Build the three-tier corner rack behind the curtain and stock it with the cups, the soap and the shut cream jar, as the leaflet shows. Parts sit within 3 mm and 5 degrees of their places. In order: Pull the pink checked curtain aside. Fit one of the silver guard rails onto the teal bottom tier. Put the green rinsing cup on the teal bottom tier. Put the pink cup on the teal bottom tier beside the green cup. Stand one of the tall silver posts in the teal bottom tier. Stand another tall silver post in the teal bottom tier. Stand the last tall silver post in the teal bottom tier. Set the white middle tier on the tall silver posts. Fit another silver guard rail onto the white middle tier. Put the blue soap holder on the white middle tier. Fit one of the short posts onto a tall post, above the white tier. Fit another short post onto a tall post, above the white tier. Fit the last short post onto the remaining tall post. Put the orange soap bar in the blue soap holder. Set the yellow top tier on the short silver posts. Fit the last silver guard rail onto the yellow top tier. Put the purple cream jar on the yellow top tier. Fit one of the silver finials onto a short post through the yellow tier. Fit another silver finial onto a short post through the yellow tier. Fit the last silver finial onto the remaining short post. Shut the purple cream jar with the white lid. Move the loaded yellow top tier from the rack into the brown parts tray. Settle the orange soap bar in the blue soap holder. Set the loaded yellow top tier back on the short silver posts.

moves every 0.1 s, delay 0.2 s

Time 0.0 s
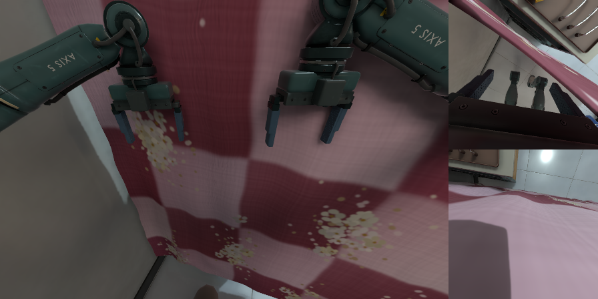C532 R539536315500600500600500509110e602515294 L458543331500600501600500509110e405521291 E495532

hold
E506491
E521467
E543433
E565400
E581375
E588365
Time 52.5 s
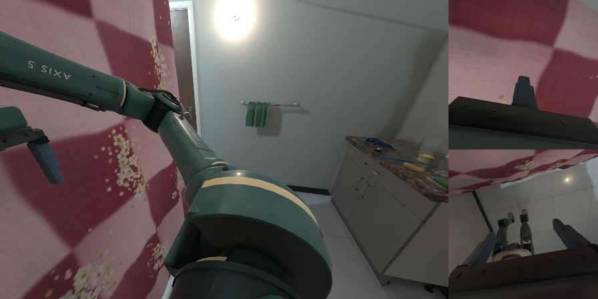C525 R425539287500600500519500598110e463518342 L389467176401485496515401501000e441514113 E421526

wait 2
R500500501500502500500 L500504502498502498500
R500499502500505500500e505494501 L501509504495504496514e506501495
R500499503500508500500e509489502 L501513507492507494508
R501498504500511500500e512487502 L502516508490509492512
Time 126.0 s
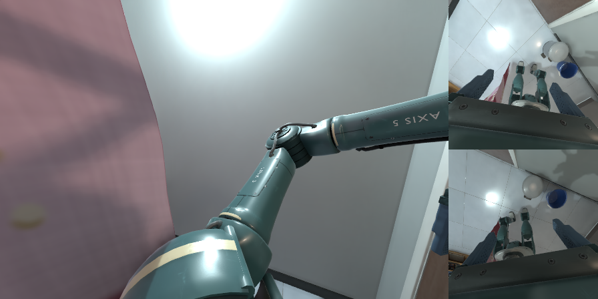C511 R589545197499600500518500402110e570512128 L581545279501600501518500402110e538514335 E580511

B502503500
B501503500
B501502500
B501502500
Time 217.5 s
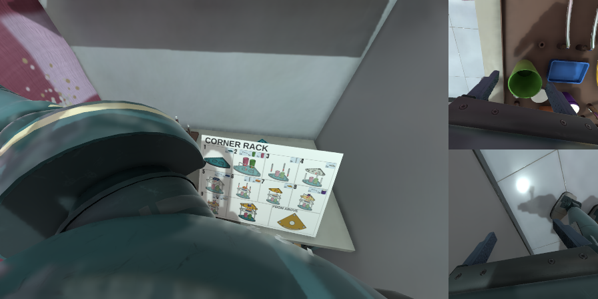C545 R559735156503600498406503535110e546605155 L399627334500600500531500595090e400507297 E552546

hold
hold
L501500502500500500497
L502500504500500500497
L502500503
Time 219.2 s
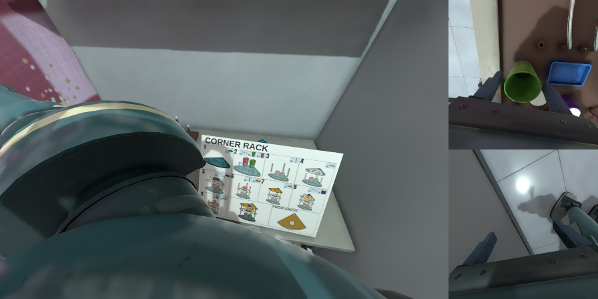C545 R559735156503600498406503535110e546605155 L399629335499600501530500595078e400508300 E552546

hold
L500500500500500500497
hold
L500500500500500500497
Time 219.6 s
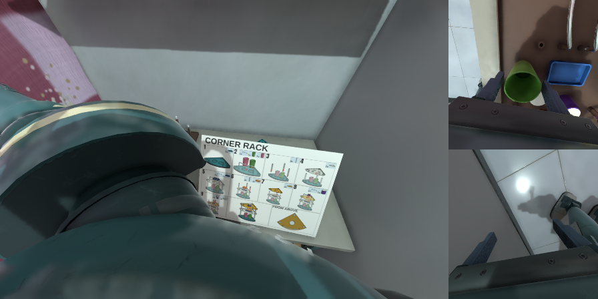C545 R559735156503600498406503535110e546605155 L399629335499600501530500595072e400508300 E552546

hold
L500500500500500500497
hold
L500500500500500500497
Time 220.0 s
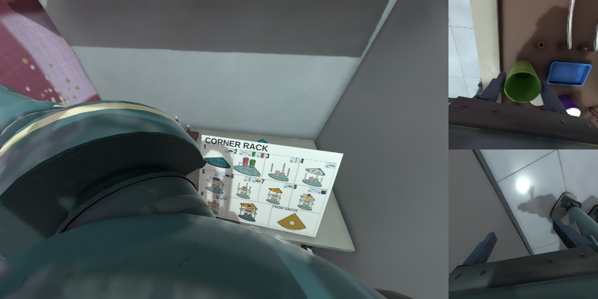C545 R559735156503600498406503535110e546605155 L399629335499600501530500595066e400508300 E552546

hold
L500500500500500500497
hold
L500500500500500500497
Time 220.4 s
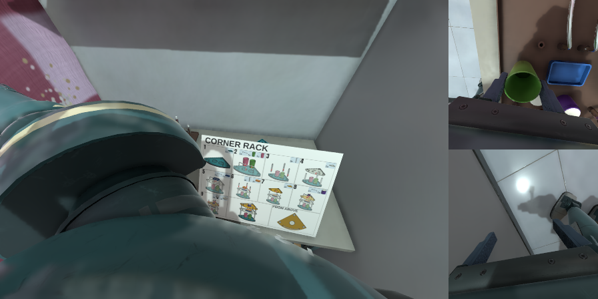C545 R559735156503600498406503535110e546605155 L399629335499600501530500595060e400508300 E552546

hold
L500500500500500500497
L500500500500500500497
L500500500500500500497
L500500500500500500497
L500500500500500500497
L500500500500500500497
L500500500500500500497
L500498500500500500497
L501490500500500500497
L502480500500500500497
L501468499500500500497
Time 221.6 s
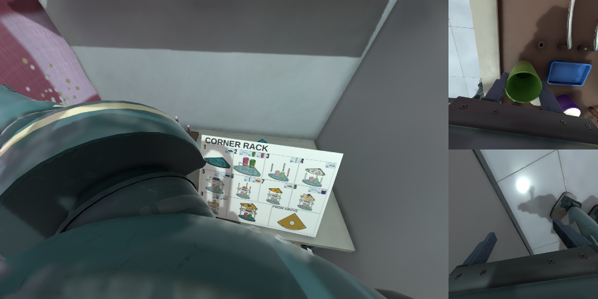C545 R559735156503600498406503535110e546605155 L399628335499600501530500595056e400508300 E552546

L502459499500500500497
L504456501500501500497
L508459504499501500497e513473486
L512465508499500500497e514476495
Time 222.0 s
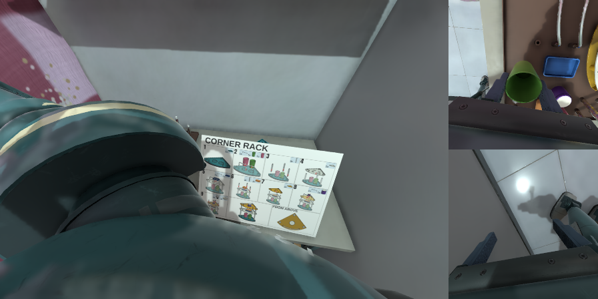C545 R559735156503600498406503535110e546605155 L400616335499600501530500595056e402500292 E552546

L517470511500500500497e513480499
L522475512500500500497e517479507
L527481512e525475519
L533486516500500499497e524480523
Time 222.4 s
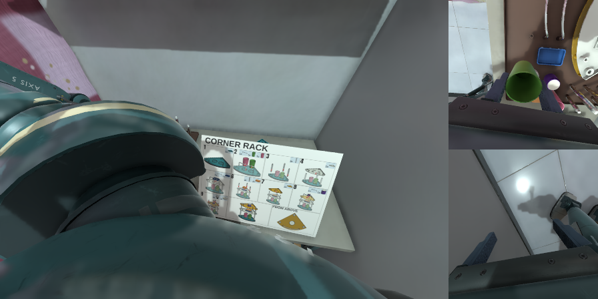C545 R559735156503600498406503534110e546605155 L405600338499600500531500595056e407490288 E552546

L537490519500500499497e516489519
L540492520e510496517
L541492521500500500497e511497518
L541492522500500500497
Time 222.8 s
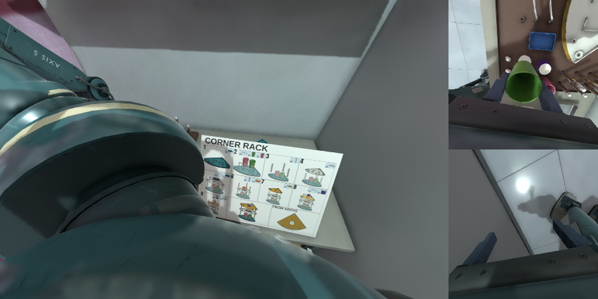C545 R559735156503600498406503534110e546605155 L418594344499600500531500595056e416482297 E552546

L541492521500500500497
L541492521501500499497
L541493520501500499497
L541494520
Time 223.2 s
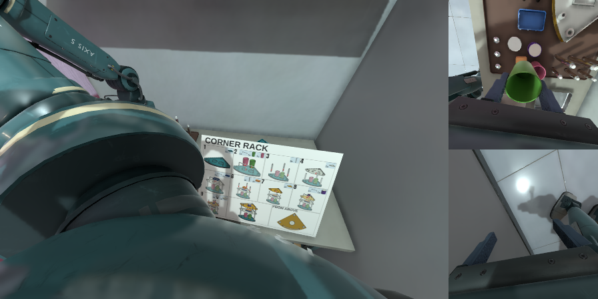C545 R559735156503600498406503535110e546605155 L436590353499600499531501595056e422480305 E552546

L541496521500500500500
L542498520500500500497
L543499519e519505525
L543499517e521505524
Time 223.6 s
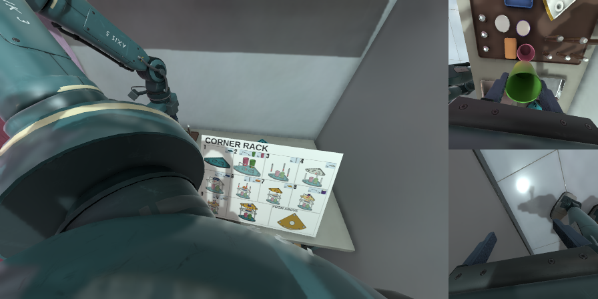C545 R559735156503600498406503535110e546605155 L453588362499600500531500595056e428481315 E552546

L543499516e521506523
L543500515e521507522
L543501513e523507521
L543502511e525507520
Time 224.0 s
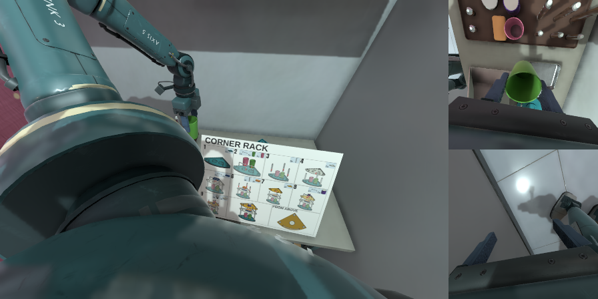C545 R559734156503600498406503535110e546605155 L471587369499600500531501595056e437483325 E552546

L544502508e528506518
L544503507e530506516
L544503506e528509516
L544505504e522514517
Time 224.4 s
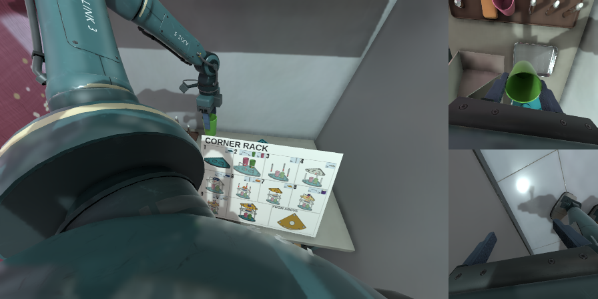C545 R559735156503600498406503534110e546605155 L490588374499600500531501595056e448486334 E552546

L544506502e521516516
L545505499e523517514
L546504496e524516512
L546504495e527515511
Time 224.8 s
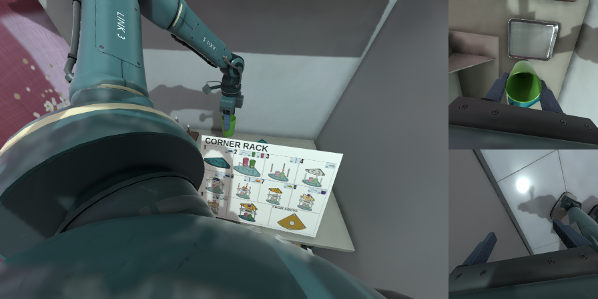C545 R559735156503600498406503535110e546606155 L509590375499600500531501595056e459492341 E552546

L543505496e526516510
L534504498e523513506
L524503499
L512501499
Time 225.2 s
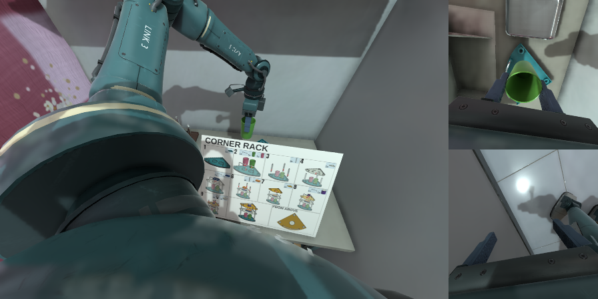C545 R559735156503600498406503534110e546605155 L528592374498600500531501595056e471498346 E552546

hold
hold
hold
hold
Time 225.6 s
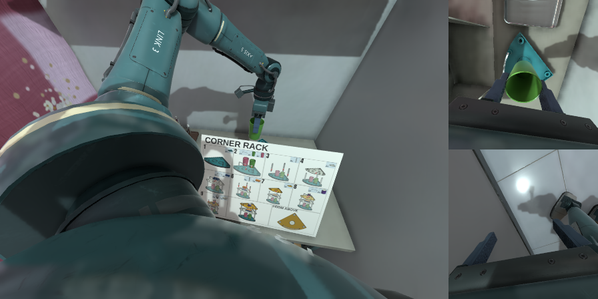C545 R559734156503600498406503535110e545605154 L534593373499600500531500595056e476500346 E552546

hold
L499499501
hold
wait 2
L492499500
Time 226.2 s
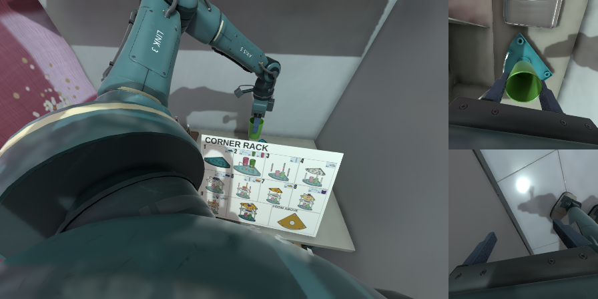C545 R559734156503600498406503535110e546605154 L534592374499600500531500595056e475500346 E552546

L482498500
L470497501
L462496502
L457495501
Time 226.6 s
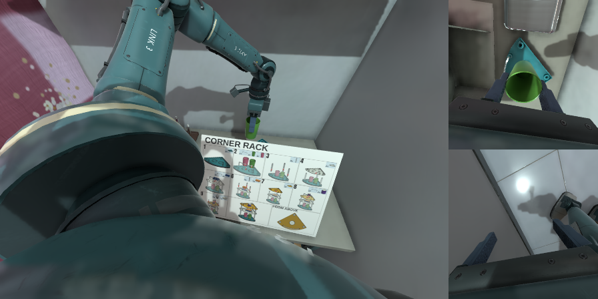C545 R559734156503600498406503535110e545605154 L529592374499600500531500595056e472499346 E552546

L457494500
L459495499
L460496499
L459497501
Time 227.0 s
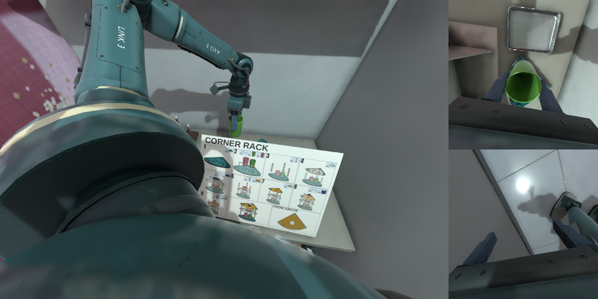C545 R559734156503600498406503535110e546605154 L511589374500600500531500595056e455498344 E552546

L457497502
L458497502
L461497501
L469496500
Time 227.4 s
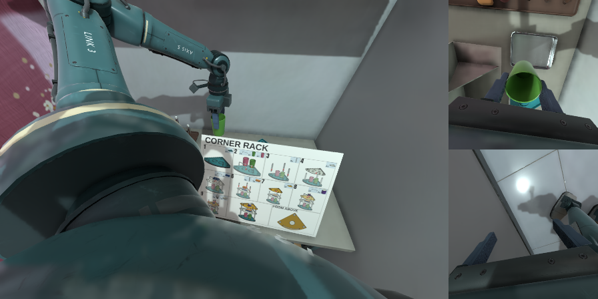C545 R559734156503600498406503535110e545605154 L494588375500600500531500595056e438501340 E552546

L478496501500500501497
L488498501500500501497
hold
L499500500
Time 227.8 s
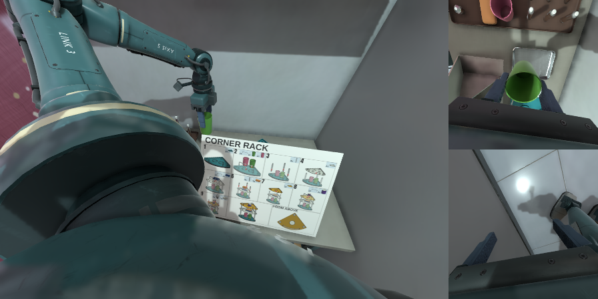C545 R559734156503600498406503535110e545605154 L482587375499600500531500595056e429500334 E552546

L500499500500500500497
L500499500500500500497
L500500500500500500497
L500500500500500500497
L500500500500500500497
